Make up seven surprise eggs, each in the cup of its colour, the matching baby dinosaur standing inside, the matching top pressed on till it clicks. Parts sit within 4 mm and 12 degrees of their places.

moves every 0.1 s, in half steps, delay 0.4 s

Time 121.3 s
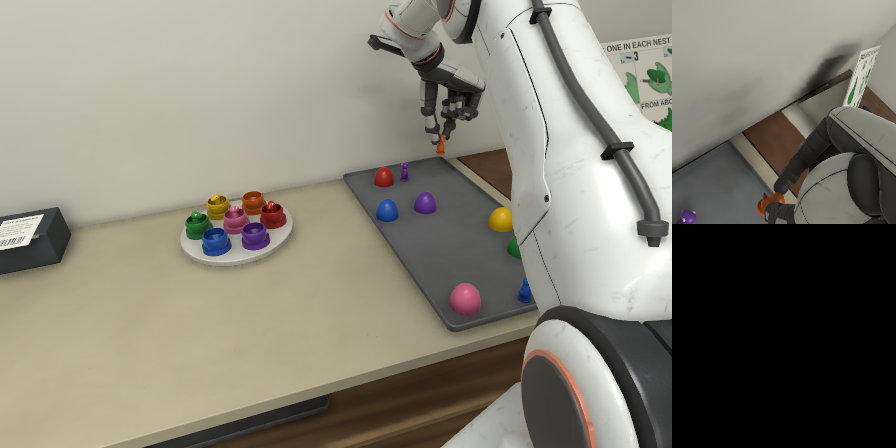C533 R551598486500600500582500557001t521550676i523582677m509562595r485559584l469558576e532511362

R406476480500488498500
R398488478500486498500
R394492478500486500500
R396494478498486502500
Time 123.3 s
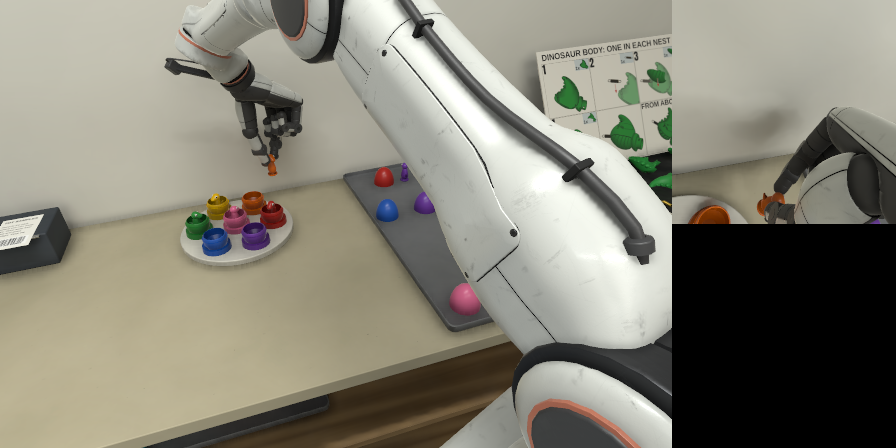C533 R453597467500600499548500588001t521550676i523582677m509562595r485559584l469558576e497510350

R504532501
R504516499
hold
hold
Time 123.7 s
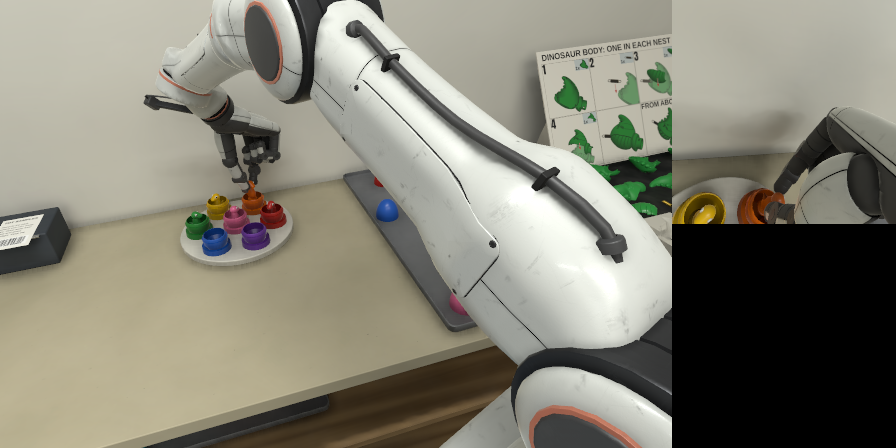C533 R442612465500600499542500591001t521550676i523582677m509562595r485559584l469558576e490518352

Rt500502500i500498500
R502498498t501500500i500500501
Rt500499500i500501500
Rt500498500i500502500
R502496498t500498500i500502499
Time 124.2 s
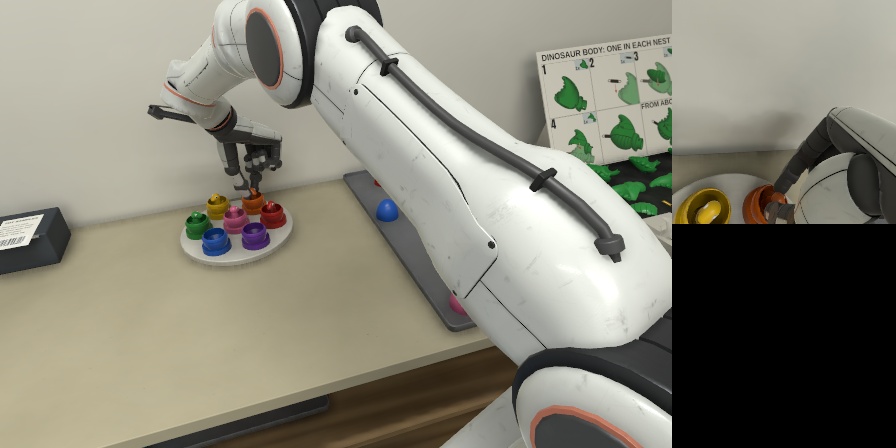C533 R443615465500600500541500591001t521550676i523582677m509562595r485559584l469558576e490520352

R504490499t500497500i499504500
R518478503500502500500t500493500i499509500m500500503r500499503l500499502
R539472510500504500500t500493500m500501505r501497505l500500504
R567476521500508500500m500501505r501497505
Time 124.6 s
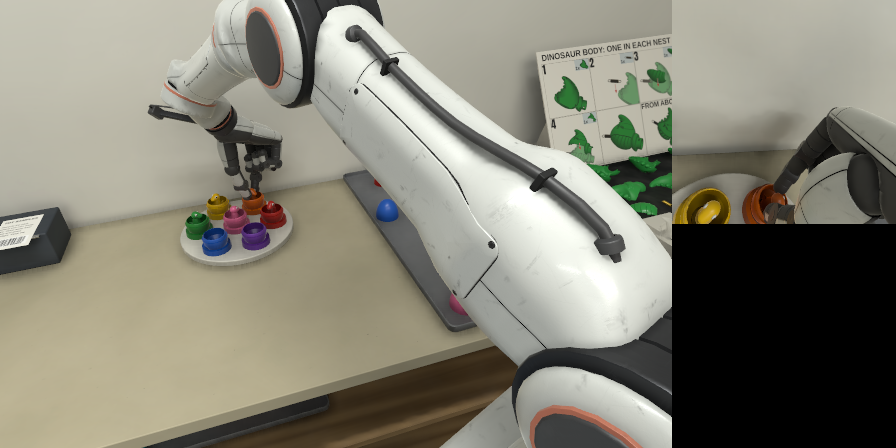C533 R443615465500600500541500591003t521548677i523583678m509562594r485559584l469558576e490520352

R590488530500510500500i499502500m500500503r500498504l501500502
R602496532500510500500m500500503r500500503l500500502
R600496531500510500500m500500503l500500502
R598496529500512500500m500500503r500501502l500500502
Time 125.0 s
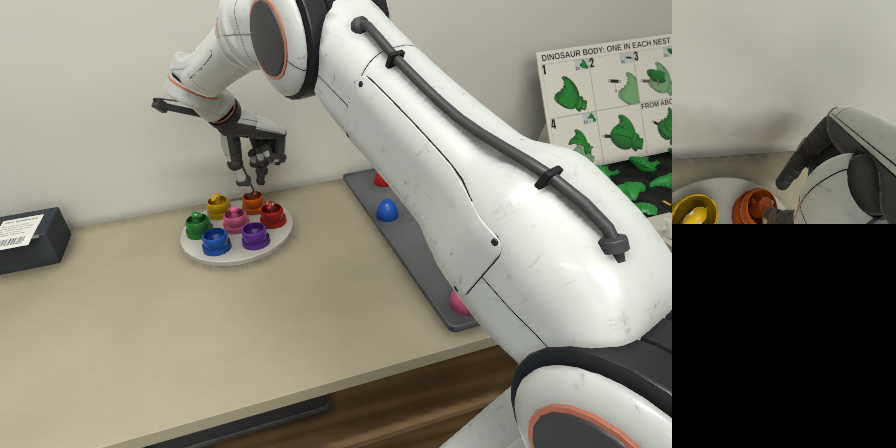C533 R447611467500600500543500590014t521542677i522591678m509562598r486558587l469557578e492517352

R599500527500512500500m500500503r500501502l501499501
R599500527500512498500r500501502l501499501
R601500527500512498500m500500502
R602498530500512500500l500499501
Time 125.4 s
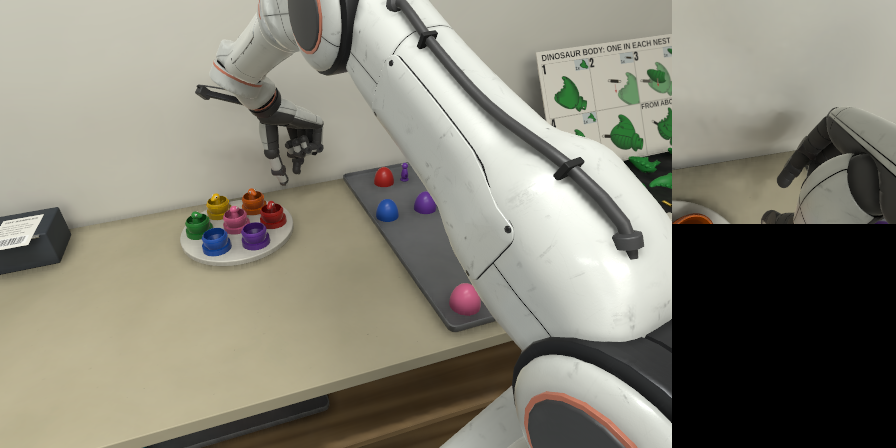C533 R467610474500600500549500587017t521540676i521593678m509563602r486556591l469558581e501514355

R599494533500510500500l500499501
R599494533500510498500
R602498530502512498500l501499501
R600498529502512498500
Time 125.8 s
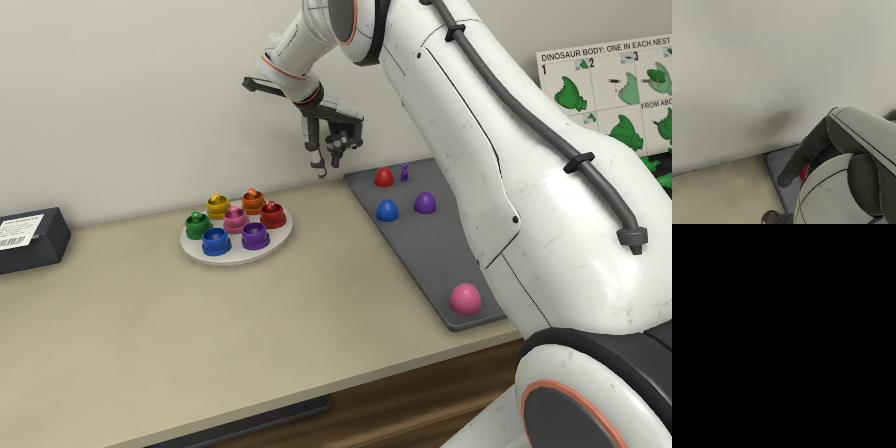C533 R489610480500600499557501582017t521540676i521593678m509562605r486557593l470557583e509513359

R598498531502512498500
R592504530500510498500
R577506523500508500500
R540504512
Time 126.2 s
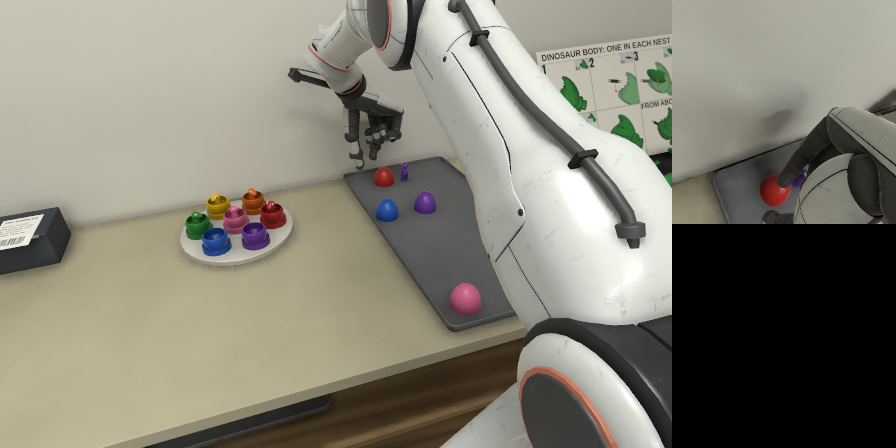C533 R511610488499600499564501577017t521540676i521593678m509562605r486557594l470556584e518516363

R512498502502502498500
hold
hold
R498512498
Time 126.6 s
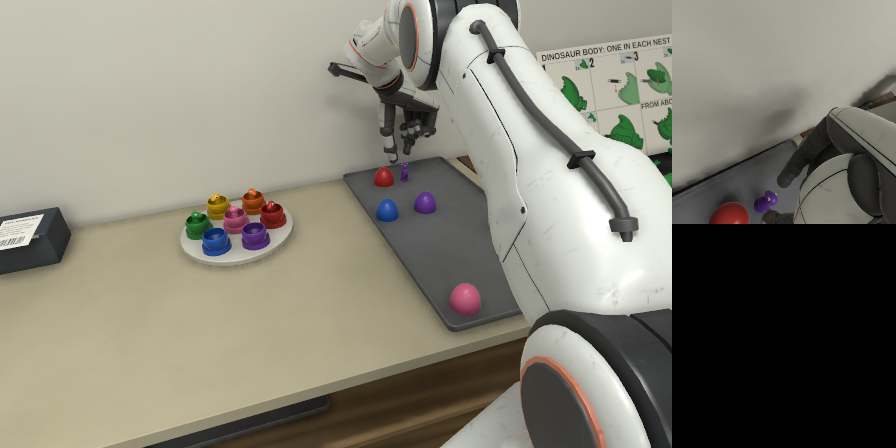C533 R531611494499600499569502572017t521540676i521593678m509562605r486557594l470555585e525524368

R500524500
R500530500
R500524500
R500518498
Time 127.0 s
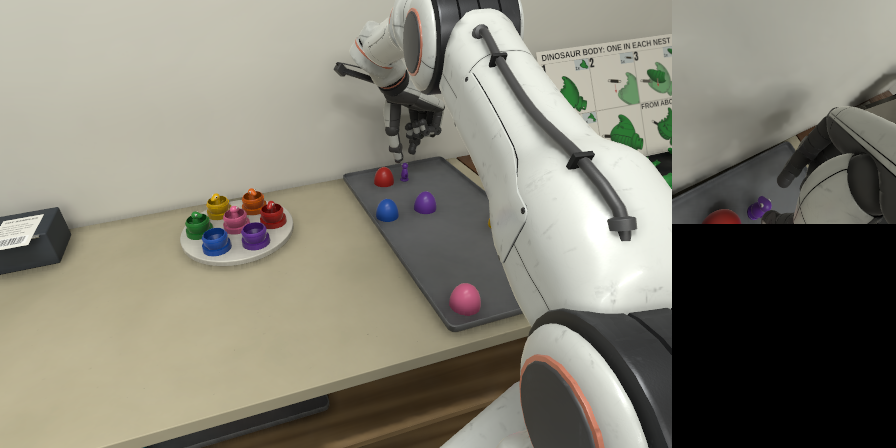C533 R532611495500600499570501571017t521540676i521593678m509562605r486557594l470555585e526524368

R500512498
hold
hold
hold
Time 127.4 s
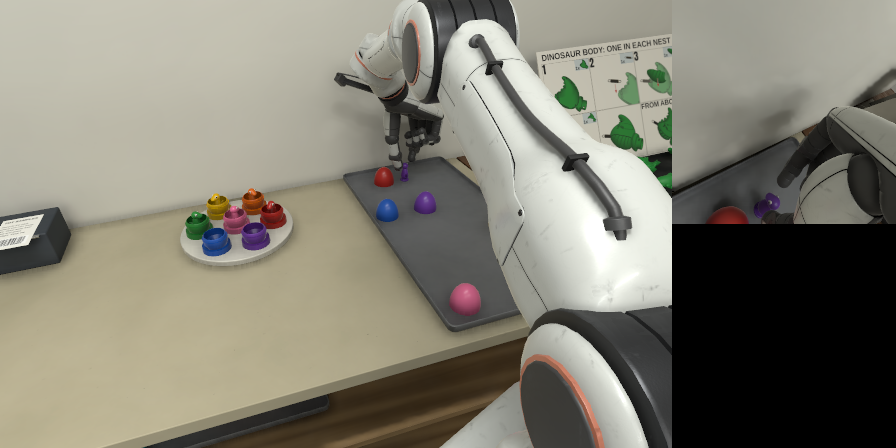C533 R532617496500600499570501571017t521540676i521593678m509562605r486557594l470555585e526527369

hold
Rt500503500i500499500
Rt500505500i500496500
hold
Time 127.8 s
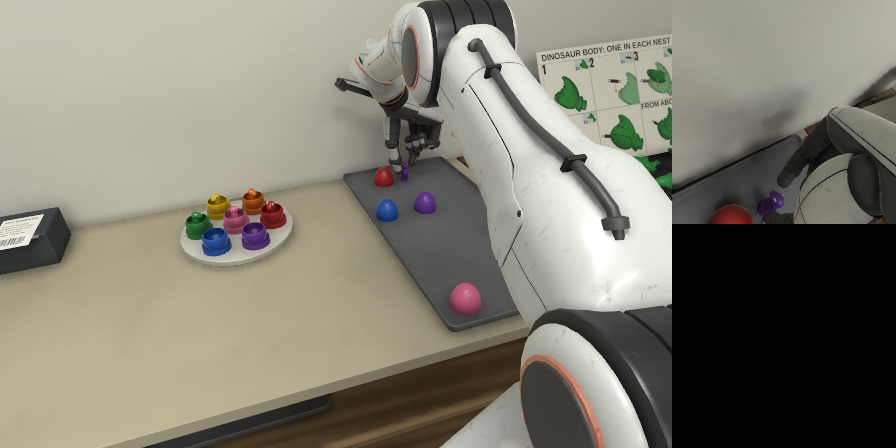C533 R532619496500600500570500571017t521540676i521593678m509562605r486557594l470555585e526528369

Rt500504500i500496500
Rt500504500i500496500
Rt500504500i500496500
Rt500504500i500496500
Rt500504500i500496500
Rt500504500i501496500
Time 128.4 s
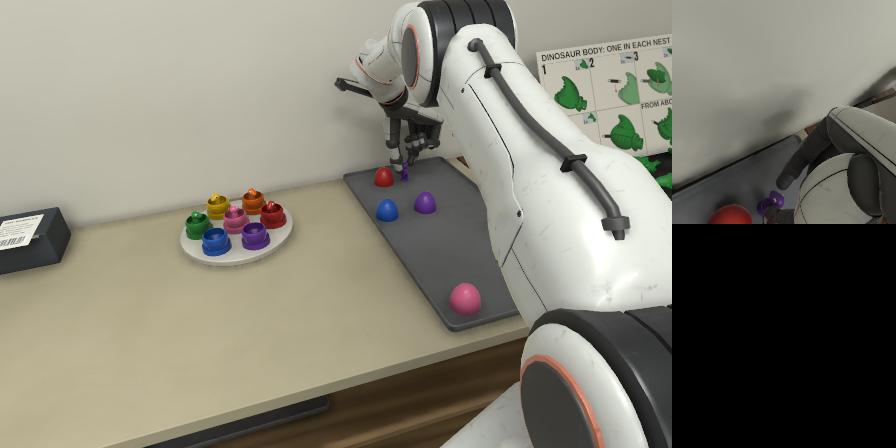C533 R532619496500600500570500571010t521545676i522589678m509562605r486557594l470555585e525528369

Rt500501499i500499499
Rt501504498i501496498m500500497r499500497l500501498
Rm500499495r500500496l501500496
Rr500500496l501500496
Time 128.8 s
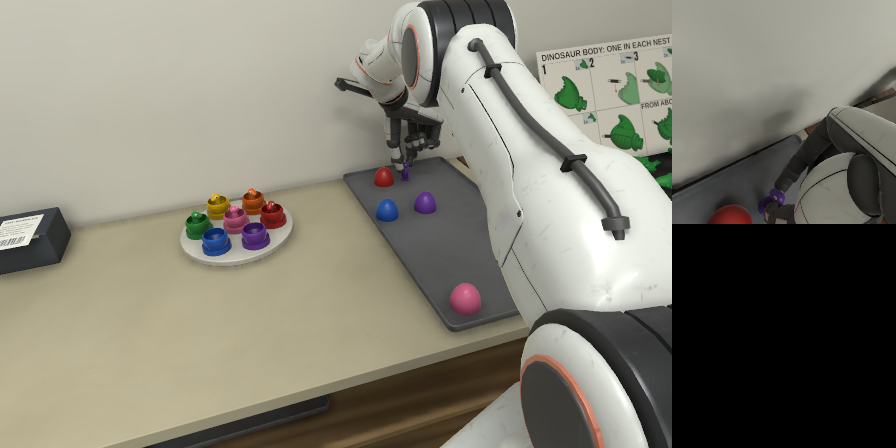C533 R532619496500600500570500571003t521549677i522585678m509562605r486557594l470555585e526528369

Rm500500495r500500496l501501496
Rm500500495r500500496l500501497
Rm500500496r500501496l500501497
Rm500501496l500501498
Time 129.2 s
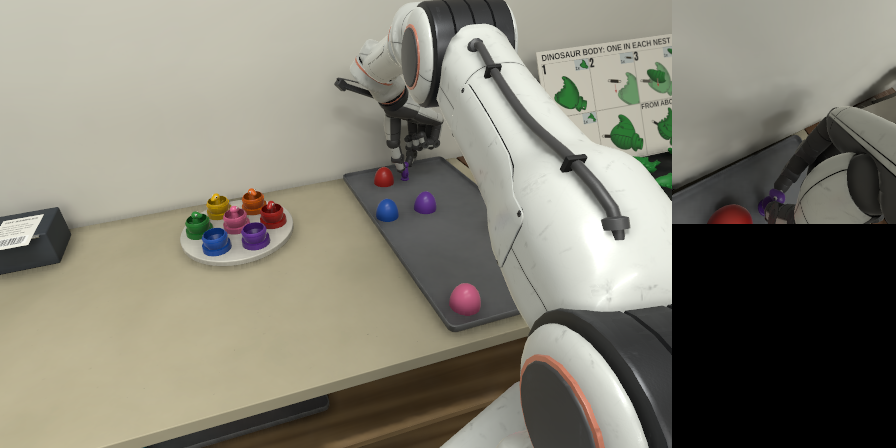C533 R532619496500600500570500571001t521550676i523584677m509562603r486557591l470556582e525528369

hold
R499490496r499502498l500501499
R499478496
R496454497500496500500
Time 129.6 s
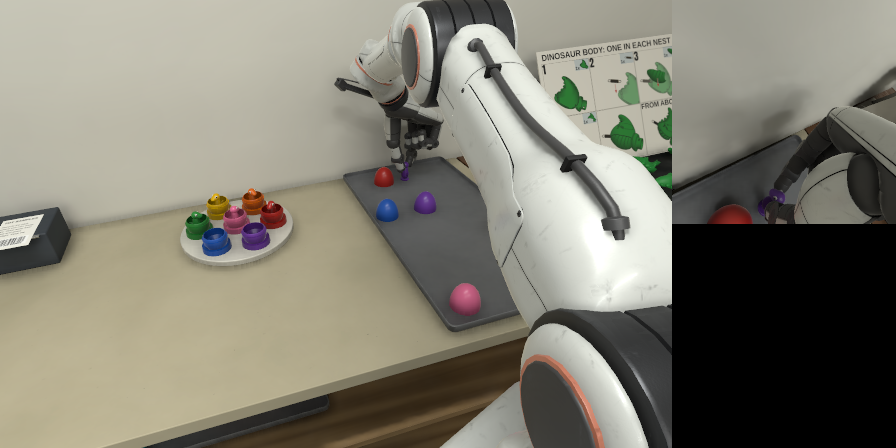C533 R532619496500600500570500571001t521550676i523584677m510562597r486557586l470557578e525528369

R493434495500490500500
R483416484500484500500
R474410475500482500500
R479438480500488500500
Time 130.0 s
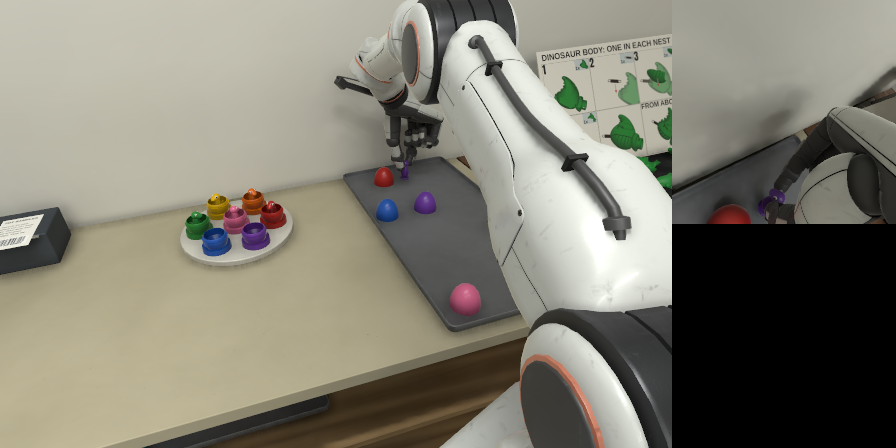C533 R532617495500600500570500571002t521550676i523584677m510563594r486559584l469558576e525527369

hold
hold
hold
R474490477500492502500
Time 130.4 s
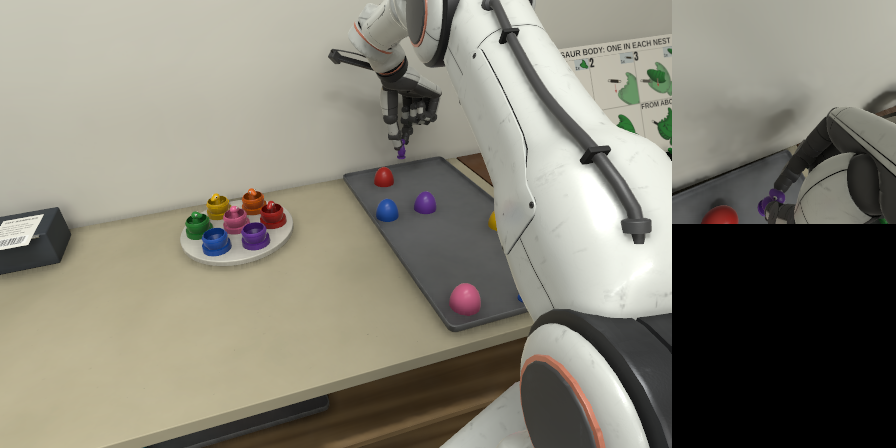C533 R529600493500600500562500579002t521550676i523584677m510563594r486559584l469558576e526514363

R444486455500484500500
R420486440500480500500
R415494435500478500500
R411498432500478500500
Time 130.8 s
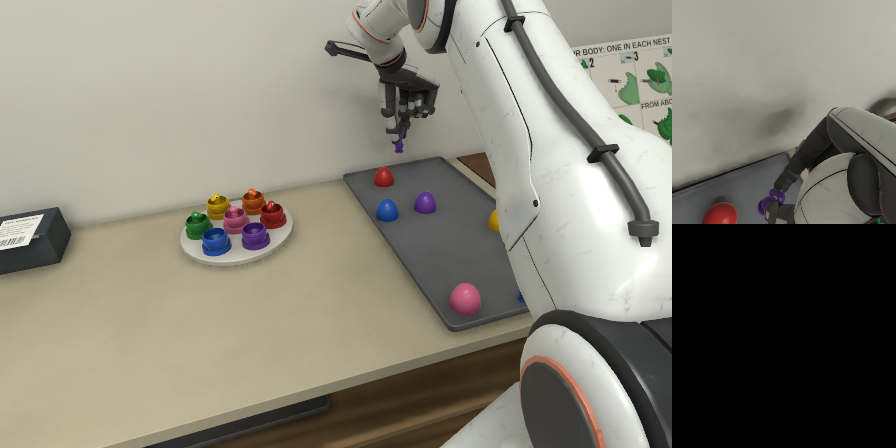C533 R528599492500600500561500580002t521550676i523584677m510563594r486559584l469558576e526513363

R409498432498478502500
R409498432498478502500
R409500432498478502500
R411500432498476502500
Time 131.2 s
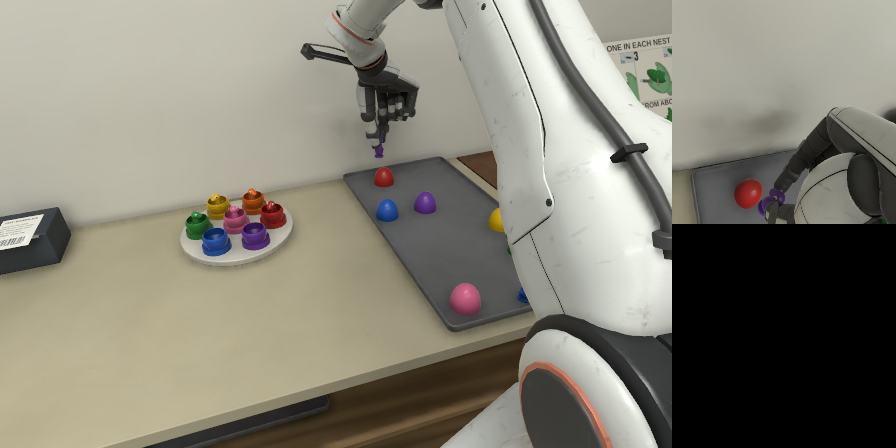C533 R513597481500600500549500587002t521550676i523584677m510563594r486559584l469558576e522501353

R415498433498476502500
R417498433500478502500
R414500430500478502500
R412502430498476502500
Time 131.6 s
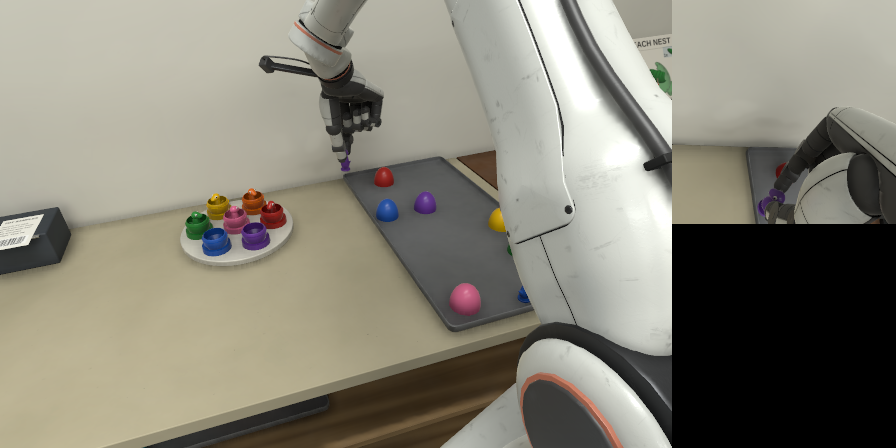C533 R493597466500600500533500594002t521550676i523584677m510563594r486559584l469558576e517492343

R411502434498478502500
R413508434498478502500t502504500
R415520433498476502500
R433542448498480502500
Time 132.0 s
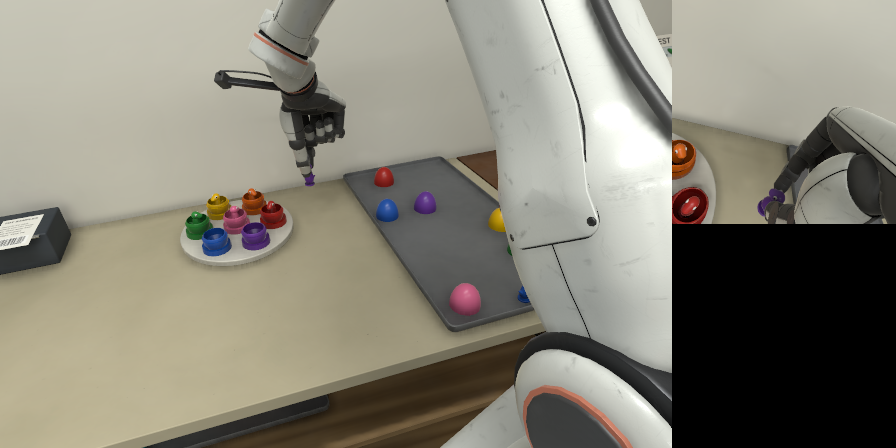C533 R474597452500600501516499599002t521550676i523584677m510563594r486559584l469558576e513486334

R452564464498482502500
R475570481
R493556495
R502534500
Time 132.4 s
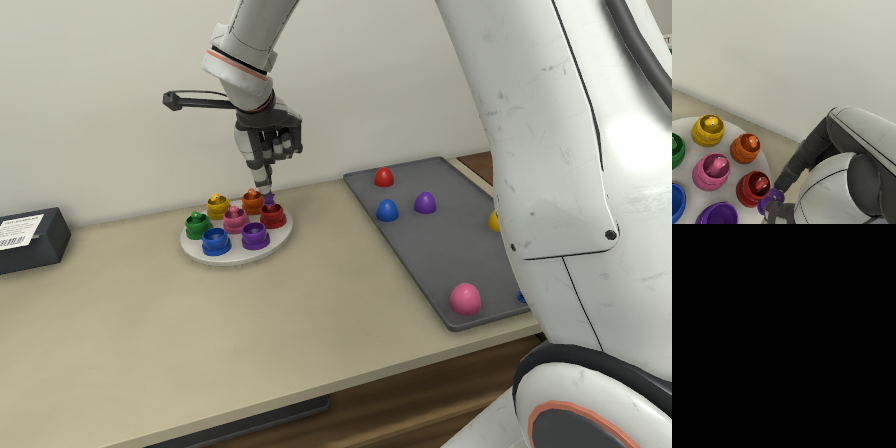C533 R455599437501600500499500600002t522550677i523584677m510563594r486559584l469558576e509484328

R504516501
hold
R502502498
hold
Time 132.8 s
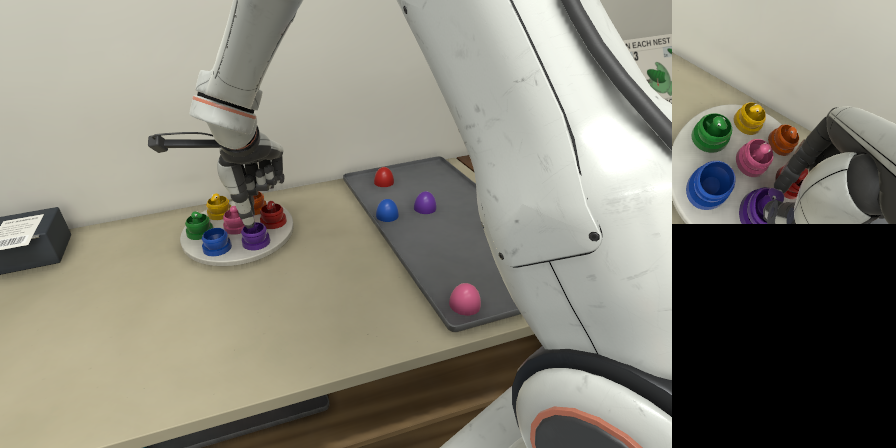C533 R448613432501600499491501600002t522550677i523584677m510563594r486559584l469558576e504488331

hold
R502500498t500502499i500498500
R502498498t500499500i500499500
Ri500501500
Rt500498500i500502499
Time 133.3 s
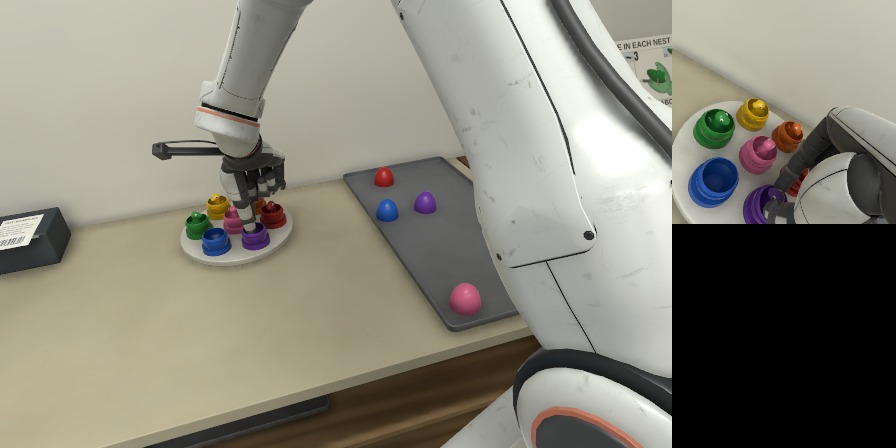C533 R448615432500600499491501600002t522551677i523584677m510563594r486559584l469558576e504488332

R500496500t500498500i499503500
R504490501t500497500i499503500
R515480507502498500500t500491500i499508501m500500503r500498504l500499502
R533472517i499506500r500498507l500500504
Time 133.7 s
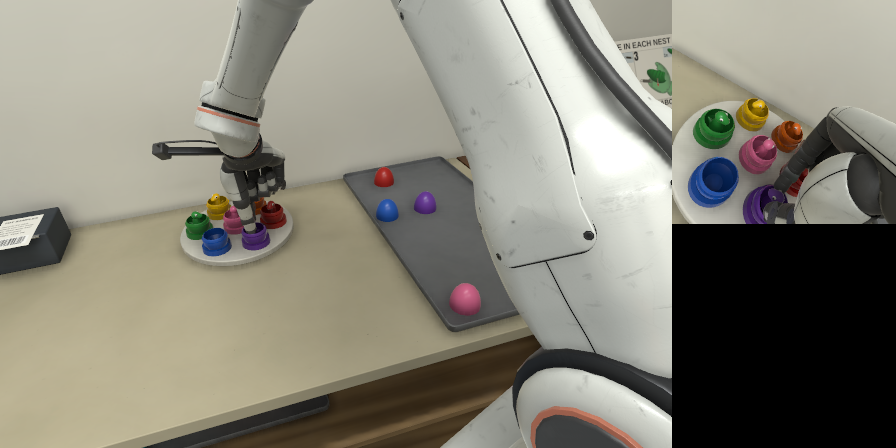C533 R448615432500600499491501600003t522549677i523584678m510563594r486559584l469558576e504488332

R562480528500496500500t499495500m499500503l501498507
R587492535498494500500m499500503r500501504l501498504
R602498530500494500500m499500503r500500503l501498504
R604494518500494500500m500500503r500500503
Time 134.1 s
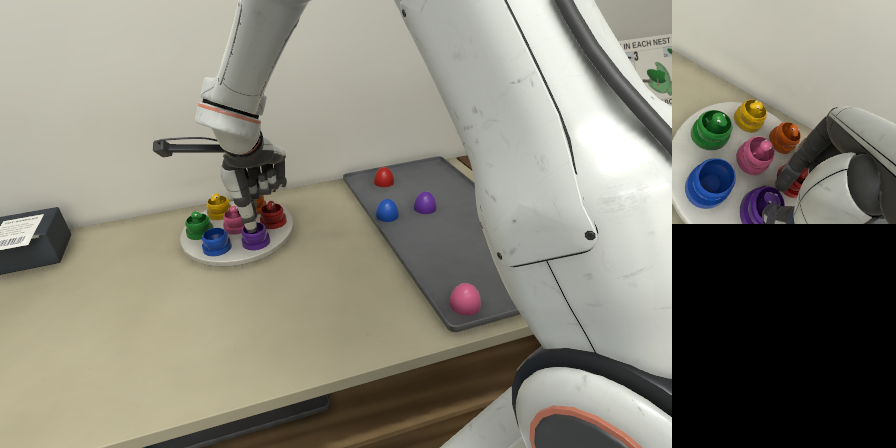C533 R449613433500600500490500600010t522545677i522589678m510563595r486559585l469558576e505487332

R603496504500496500500m500500503
R604498498500496500500m500500503r500500501
R598498488500496500500m500500503
R587498480500496500500m500500503
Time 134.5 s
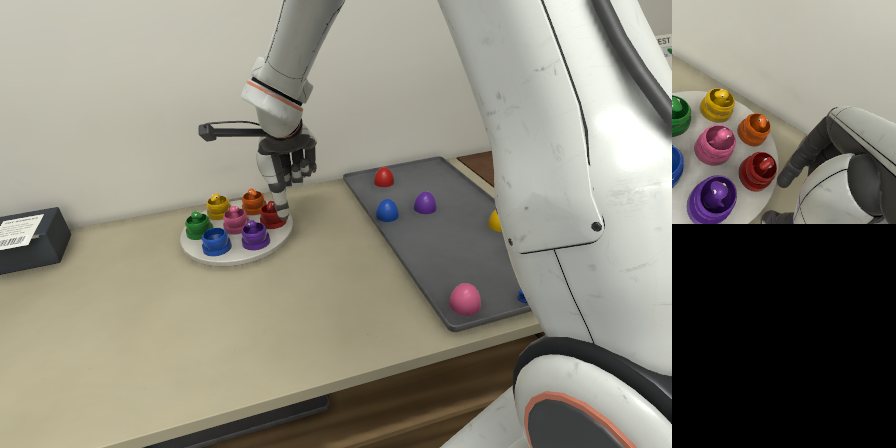C533 R466610440500600500486500599017t521539677i522593678m509563599r486558592l470556583e513485333

R576498476500496500500
R563498480500496500500m500500502
R557498480498496498500
R555500478498496498500
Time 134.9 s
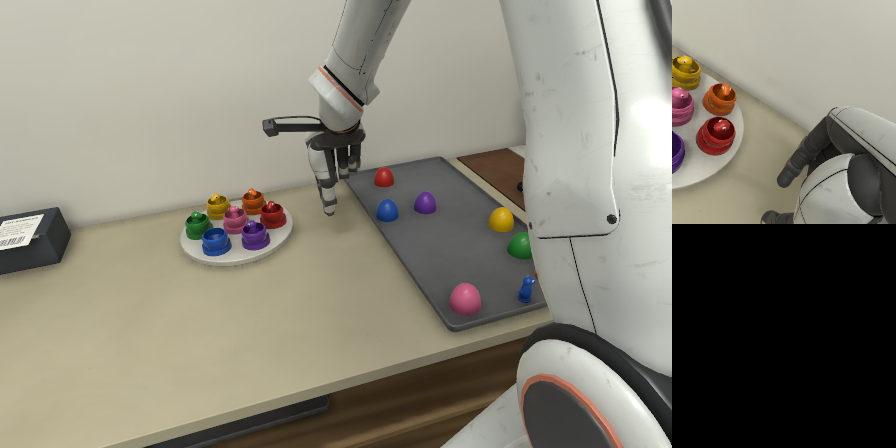C533 R488610440500600500483500599017t521539677i521594678m509562602r486557594l470555585e523481331

R554498476
R554498472500496500500
R553498469
R562502463500496500500
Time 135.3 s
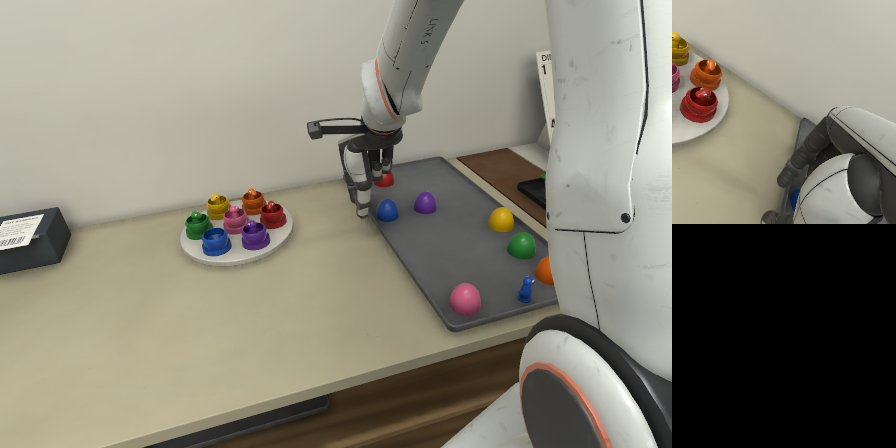C533 R503610436500600500480500598017t521539677i521593678m509562605r486557594l470555585e529478327

R566502456498496500500
R568502452498496500500
R573504447500494500500
R579504440498494500500
